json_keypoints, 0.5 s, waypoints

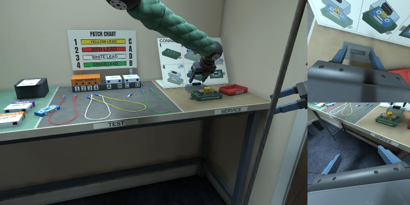R 498 -138 97, 49 71 -51, 84 -53 8, 110. L 935 -2 62, 58 11 -81, 19 -98 0, 66. Base. Camera -96 322 341, 93 -8 -36, -8 -100 1
{"right": {"points": [438.6, -222.8, 157.5, 443.2, -103.4, 91.7, 552.6, -172.9, 101.5]}, "left": {"points": [866.1, -14.8, 159.2, 943.6, -43.8, 62.3, 927.3, 40.2, 61.9]}, "base": [0.0, 0.0, 0.000]}

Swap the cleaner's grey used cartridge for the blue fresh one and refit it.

{"right": {"points": [438.4, -222.6, 157.8, 442.9, -103.2, 91.8, 552.4, -172.7, 101.7]}, "left": {"points": [854.0, -13.6, 203.2, 911.6, -48.3, 95.0, 903.4, 36.9, 97.2]}, "base": [0.0, 0.1, 0.000]}
